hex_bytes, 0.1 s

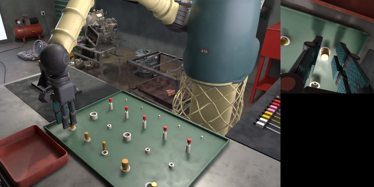R -262 469 672, 0 100 0, -73 0 68, 30. Camera 522, 0 48 88, 100 0 0

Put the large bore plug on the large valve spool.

7FE7FF813800800800BB4
